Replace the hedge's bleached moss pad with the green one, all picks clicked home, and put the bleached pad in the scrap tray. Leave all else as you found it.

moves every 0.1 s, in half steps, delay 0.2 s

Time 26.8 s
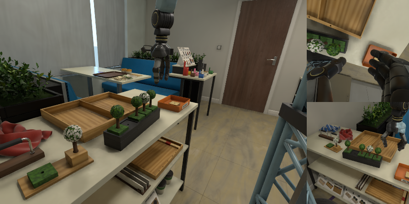C520 R504541454499600503522497598067t500453675i530544678m500544678r470544678e525366409

R422504417498474498500e428486479
R422504417498472500500
R426504415498474500500
R428504413500474500500
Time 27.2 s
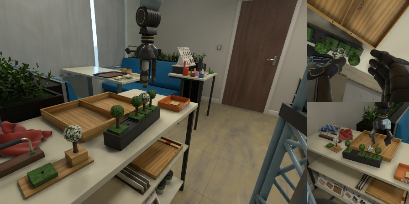C520 R488542436499600503503497600067t500453675i530544678m500544678r470544678e510363404

R424504411500474500500
R424504409500474500500
R426504409498474500500
R426504411498472500500
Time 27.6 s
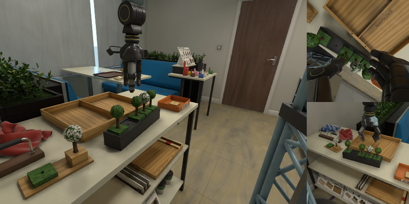C520 R473543417499600503484497599067t500453675i530544678m500544678r470544678e491361396

R428506411500472498500
R430504409500474498500
R432502406500474500500
R438504408498474500500
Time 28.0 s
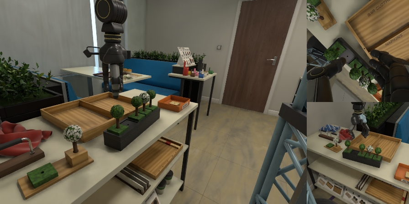C520 R458544398499600502465498593067t500453675i530544678m500544678r470544678e472361383

R440508408498474500500
R441508404500474500500
R445506397500474500500
R451504395500474500500
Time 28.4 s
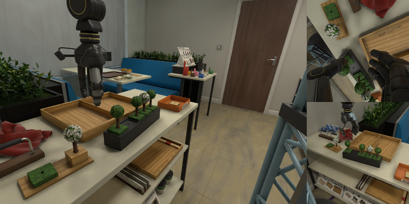C520 R446546379499600501447498585067t500453675i530544678m500544678r470544678e457361369

R455506397500472498500
R455512397500474498500
R453518395500476500500
R455526397500480500500
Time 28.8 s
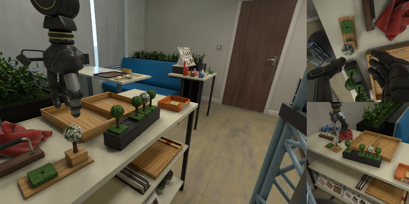C520 R436547357499600501432499573067t500453675i530544678m500544678r470544678e442363349

R459536401500482500500
R462552416500488500500
R470562436500494500500
R481558463e465558460
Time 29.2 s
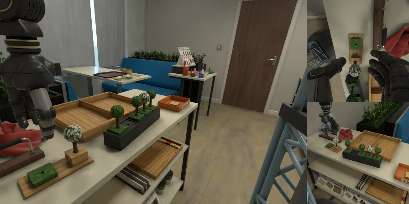C520 R427555336499600501423499564067t500453675i530544678m500544678r470544678e431370330

R493544486e479544483
R500528498498498502500e488528495
R502516500e494516500
hold
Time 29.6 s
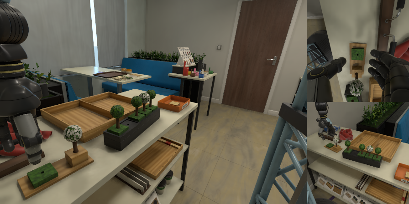C520 R425565331499600501422499563067t500453675i530544678m500544678r470544678e425380324

hold
hold
hold
R505520508
R507540516
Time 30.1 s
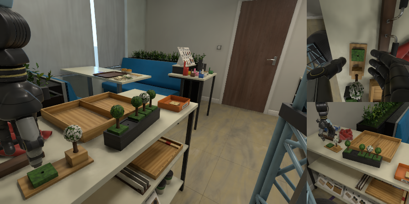C520 R425565331499600500422499563067t500453675i530544678m500544678r470544678e425381324

R509560517500502500500
R509564513
R507556508
R502542502
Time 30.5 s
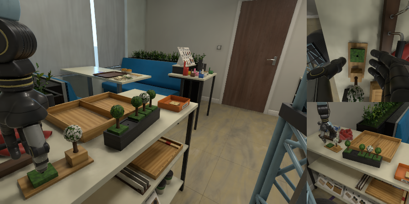C520 R426575334499600500423499563067t500453675i530544678m500544678r470544678e422392327

R500528500
R500520500
hold
hold
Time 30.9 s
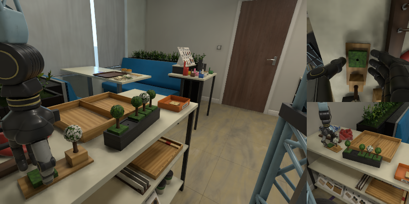C520 R427583335499600500423499564067t500453675i530544678m500544678r470544678e421399327

hold
R502500500
hold
hold
Rt500503500i500497500m500497500r500497500
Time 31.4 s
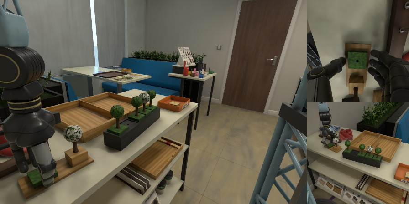C520 R427584335499600501423499563067t500453675i530544678m500544678r470544678e421399327

Rt500505500i500495500m500495500r500495500
hold
Rt500505500i500495500m500495500r500495500
Rt500504500i500495500m500495500r500495500
Rt500504500
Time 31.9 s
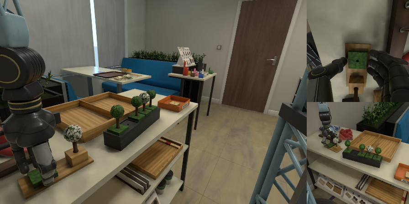C520 R427584335499600501423499563058t500458675i530539678m500539678r470539678e421399327

Rt500502500i500499500m500499500r500499500
Rt500506500i500498500m500498500r500499500
Rt500509498i500496499m500496499r500497499
Rt500509498r500496499
R500498500t500510498i500494499m500494499r500494499
R500492500
R500482500
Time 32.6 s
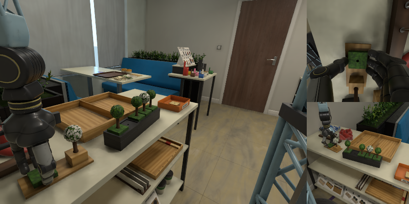C520 R427584335499600501423499563052t500461675i530536678m500537678r470536678e421399327

R502466500
R502444502
R502420504
R505402510
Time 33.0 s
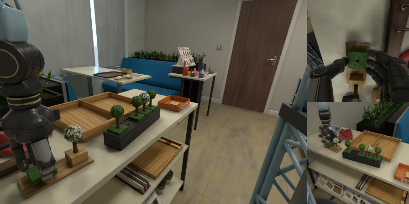C520 R427579335499600501423499563052t500461675i530536678m500536678r470536678e422392327

R511394519500498500500
R519396537500496500500
R526404552500494500500
R535420570500492500500
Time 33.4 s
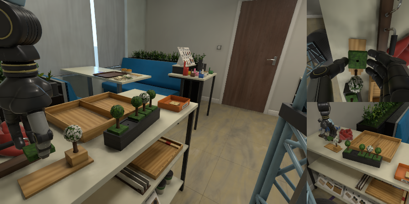C520 R428558338498600501422498563052t500461675i530536678m500536678r470536678e431371331

R544438583500492500500
R550456593500492500500
R555472601502490500500
R561482602502490500500
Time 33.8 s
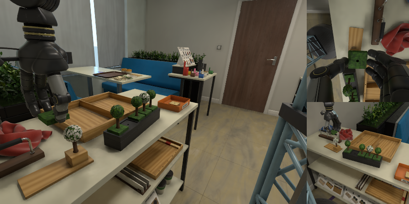C520 R436542353497600501419497558052t500461675i530536678m500536678r470536678e444357346

R563484598500492500500
R570484591500492502500
R582486583502492502500
R591488568502492502500e560490554
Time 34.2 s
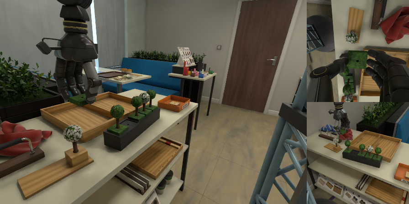C520 R448538373497600502415496552052t500461675i530536678m500536678r470536678e459353365

R594490560502492500500e560492550
R592500556500492500500e551502547
R584514550500494500500e537516544
R559526536
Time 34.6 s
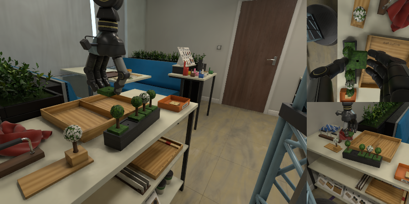C520 R467536388495600503412495547052t500461675i530536678m500536678r470536678e471352376

R531532518
R510530505
R502522500
R498510498
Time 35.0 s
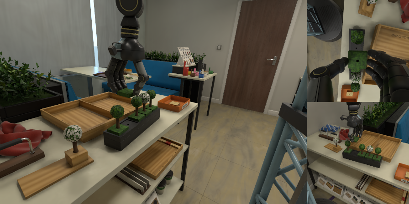C520 R477542395495600502411495545052t500461675i530536678m500536678r470536678e472358381

hold
R500500498
hold
hold
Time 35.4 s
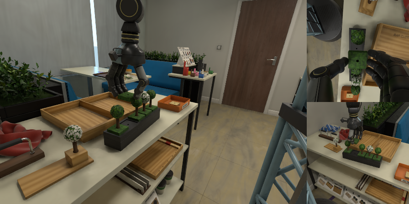C520 R477544394495600503411495545052t500461675i530536678m500536678r470536678e470360381

R498522502504500500500e457528483
R498546502510502499500e424558471
R494568500e416582474
R496576500506500498500e431590485
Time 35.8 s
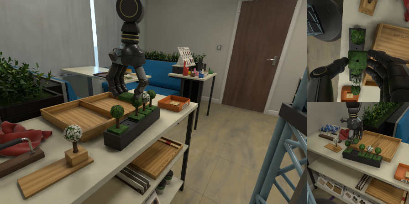C520 R477547394495600504411494545052t500461675i530536678m500536678r470536678e463365378

R502578500
R500574500
R500558498
R500538498
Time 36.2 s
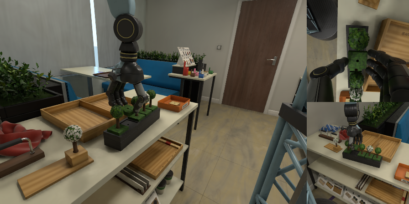C520 R477562395497600507411494546052t500461675i530536678m500536678r470536678e453383378

R500522502502500502500
R500516502
R500510498
R502506494
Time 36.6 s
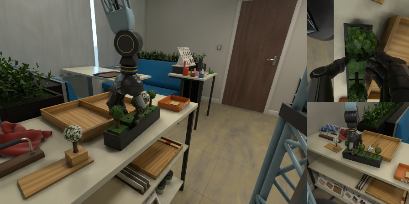C520 R477570395496600508411493546052t500461675i530536678m500536678r470536678e450390378

R503502492
R503502492
R504502494498500498500
R504500494496500498500
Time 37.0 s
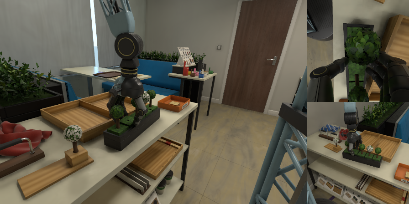C520 R477571394496600508411492546052t500461675i530536678m500536678r470536678e449391377

R502502496492500497500
R502504498490500497500
R500504500490500495500
R500504502490500497500t500507499
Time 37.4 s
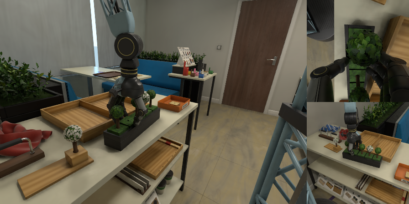C520 R477571394497600505411495546052t500462675i530537678m500537678r470537678e454390382

hold
hold
Ri500495499r500495499
R500500498
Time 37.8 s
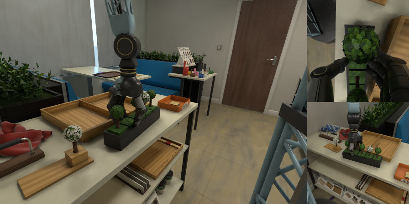C520 R477572394499600500411499546052t500462676i530537678m500537678r470537678e461388388

R500500500500500500500
hold
hold
hold
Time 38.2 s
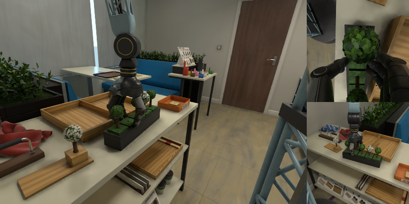C520 R477572394499600500411499546052t500462676i530536678m500537678r470536678e461388388

hold
hold
hold
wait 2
Rt500503500i500498500m500497500r500498500
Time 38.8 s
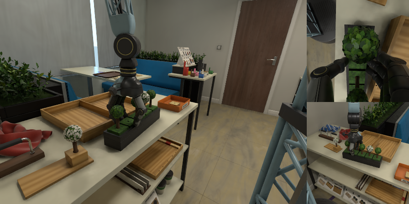C520 R477572394499600500411499546053t500461676i530537678m500537678r470537678e461388388

Rt500499500i500501500m500501500r500501500
hold
Ri500501500m500501500r500501500
Rt500499500i500501500m500501500r500501500
Rt500498500i500502500m500502500r500502500
Rt500494500i500505500m500506500r500505500
Rm500507500r500505500
Rt500496500m500506500
Ri500502500m500502500
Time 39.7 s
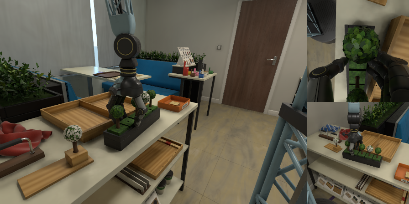C520 R477572394499600500411499546063t500456676i530541678m500543678r470542678e461388388

R500496500m500499500
R500488498
R500476498
R498464500
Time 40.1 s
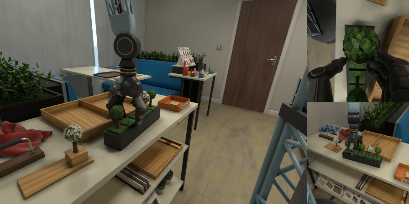C520 R477571394499600500411499546066t500455676i530543678m500544678r470543678e461387388

R498448500
R498432498
R500424498
R500422496498500498500
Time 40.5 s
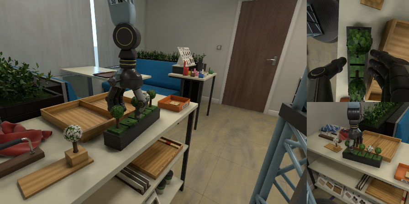C520 R476561394499600500411499546066t500455676i530543678m500544678r470543678e465376386

R502434498
R500450500
R500470500
R500488500
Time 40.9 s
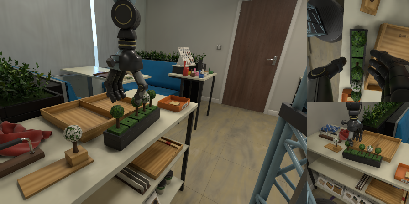C520 R477547393500600500411500546066t500455676i530543678m500544678r470543678e474362386

hold
hold
hold
Rt500497501i500506501m500503501r500506501
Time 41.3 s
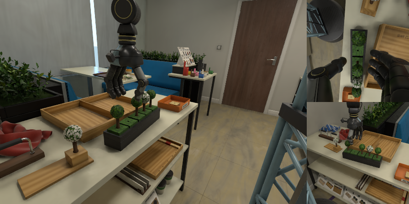C520 R477545393500600499411500546066t500455676i530543678m500544678r470543678e476360386

Rt500489503i500524502m500515503r500527502
Rt500472504i500549497m500526503r500553496
Rt500461501i500559488m500538500r500569481
Rt500467498i500553479m500528498r500545484
Ri500533482m500520496r500523487
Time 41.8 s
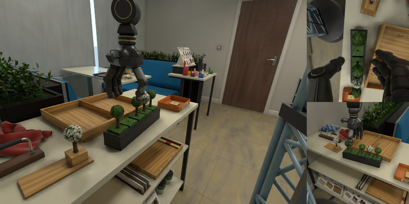C520 R477545393500600499411500546103t500437680i530579679m500564682r470583679e477361386

Rt500490497i500517488r500508493
Rt500492497i500508494r500507494
Rt500496498m500501499r500509492
R498486498t500501499m500496500r500508493
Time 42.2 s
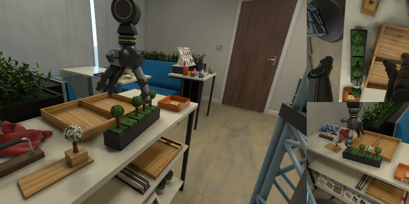C520 R477545393500600499411500546153t500411677i530622659m500589678r470616664e477361386

R496464496t500506500m500493500
R485452481t500509500m500491500
R465450456t500510500m500490500
R444464436t500510500m500490500
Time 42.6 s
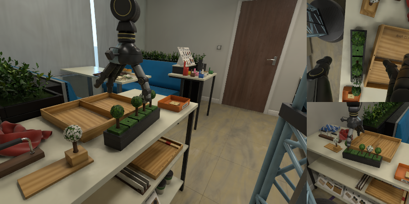C520 R476541393500600500411500546148t500413676i530625657m500584678r470621660e479355384

R431482423t500508500m500489500
R428496419500498500500t500506500m500489500
R428504415t500506499m500489500
R426510415t500506499m500489500
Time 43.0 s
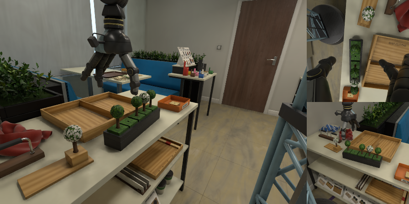C520 R464534379500600500411500546123t500424677i530625657m500571678r470622660e467350370

R422514415500500498500t500507499m500489500
R429522423t500508500m500489500
R441534432500498500500t500509500m500490500
R461540453t500509500m500495500
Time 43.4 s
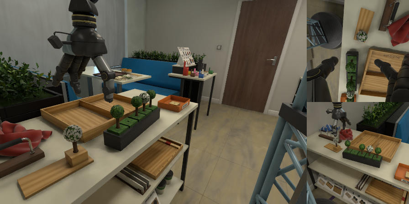C520 R449537361500600500411500546102t500432676i530625657m500557678r470622660e452353354

R480538477t500509500m500496500
R496528494t500509500
R502518500t500509500
R502510500t500499500i500499501m500495500r500502498
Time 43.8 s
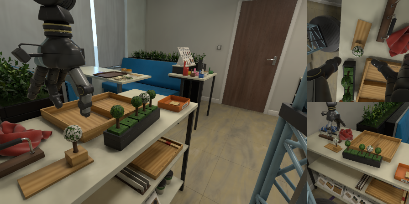C520 R442545353501600500411501545085t500441676i530625657m500550678r470622660e443360347

R500504498t500503500i500496503m500490499r500499500
Ri500499500m500501500r500503497
Rt500502500i500501499m500501500
Rt500503500m500505500r500503497
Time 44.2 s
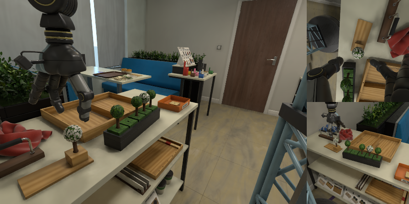C520 R442546353500600500411500545074t500445676i530622659m500543678r470619662e442362347

R500512500t500503500r500503497
R498530502
R498550502r500503497
R500562500e461564489
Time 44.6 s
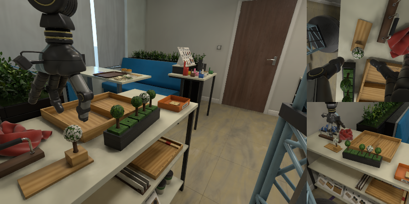C520 R442548353500600500411500545076t500449676i530625657m500547678r470618663e440364347

R500558500r500503497e465562488
R500544500
R500530500r500505496
R500522500r500506495
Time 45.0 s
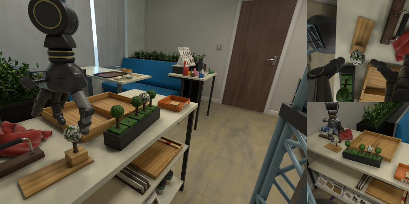C520 R442560353500600499411501545075t500449676i530625657m500548678r470616665e434376346

R500512498r500505496
Rr500505496
Rr500505496
R500500502r500505496
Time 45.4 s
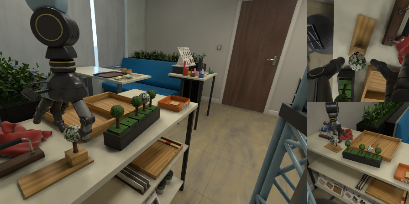C520 R442564353500600500411500545075t500449676i530625657m500548678r470619662e433379346

hold
Rt500504500m500496500
Rt500507500m500493500
Rt500510500m500490500
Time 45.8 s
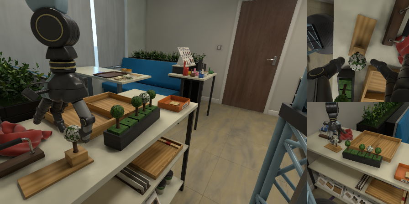C520 R442564353500600500411500545075t500449676i530625657m500548678r470623658e433379346

Rt500512500m500489500
Rt500512500m500488500
Rt500502500m500498500
Rt500505498i500497503m500492498r500500499
